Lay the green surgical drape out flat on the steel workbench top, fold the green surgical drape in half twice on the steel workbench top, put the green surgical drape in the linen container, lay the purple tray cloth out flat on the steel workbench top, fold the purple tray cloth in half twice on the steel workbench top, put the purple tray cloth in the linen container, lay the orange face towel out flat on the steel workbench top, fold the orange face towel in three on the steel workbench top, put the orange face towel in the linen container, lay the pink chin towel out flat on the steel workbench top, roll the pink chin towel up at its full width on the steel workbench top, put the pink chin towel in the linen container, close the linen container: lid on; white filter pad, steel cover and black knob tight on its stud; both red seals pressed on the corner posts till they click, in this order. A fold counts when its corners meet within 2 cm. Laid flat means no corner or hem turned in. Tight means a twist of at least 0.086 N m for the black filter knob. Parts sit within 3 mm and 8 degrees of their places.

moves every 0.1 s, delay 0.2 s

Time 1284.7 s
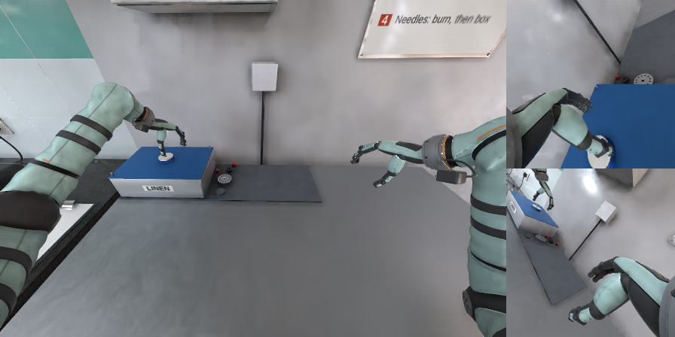C537 R573563334475595521462471588062t513502605i518577605m503577605e610590269 L436571376500600500446500416066t512501605i518422606m503421605e405556292 E501527

L545502494500505499500
L544503494500505499500
L542503495500504500500
L538505496500504500500
L530507496500505499500
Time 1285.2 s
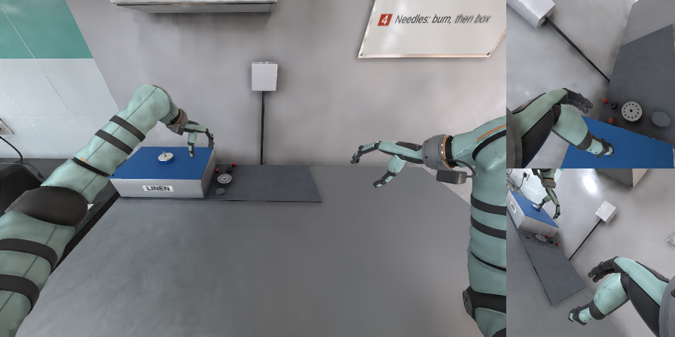C537 R573563334475595521462471588062t513502605i518577605m503577605e610590269 L460572374500600500439500421066t512501605i518422606m503421605e413557296 E501527

L522509497500505499500
L515520498
L509530498
L503532498
L500529499
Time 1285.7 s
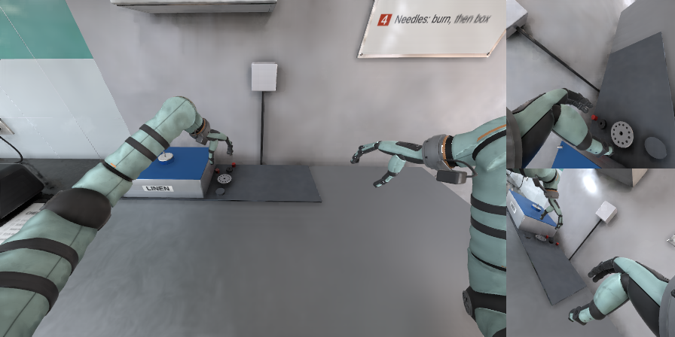C537 R573563334475595521462471588062t513502605i518577605m503577605e610590269 L474580373500600499434499425067t512501605i518422606m503421605e421561299 E501527

L499526498
L499523498
L499516499
L499509499
L499504499
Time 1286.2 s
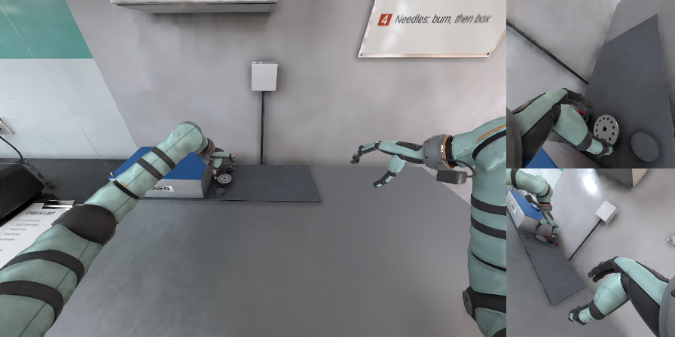C537 R573563334475595521462471588062t513502605i518577605m503577605e610590269 L475596373500600500434500425067t512501605i518422606m503421605e421570297 E501527

hold
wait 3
L499499498
L499501498
L499502499
L499503499
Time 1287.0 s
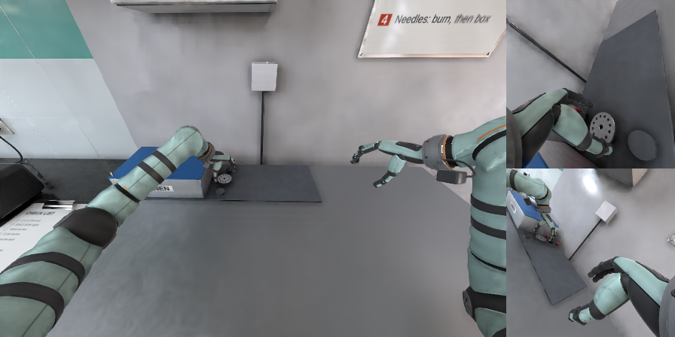C537 R573563334475595521462471588062t513502605i518577605m503577605e610590269 L474598373500600500434500425067t512501605i518422606m503421605e421572296 E501527

L500504498
L500505498
L499505499
L499504499
L499503498
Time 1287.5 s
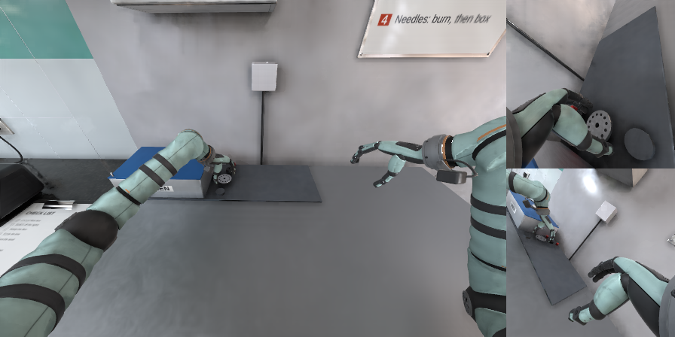C537 R573563334475595521462471588062t513502605i518577605m503577605e610590269 L474601373500600500434500425067t512501605i518422606m503421605e421574296 E501527

L499502498
hold
L500499499
hold
hold
L499497499m500501500
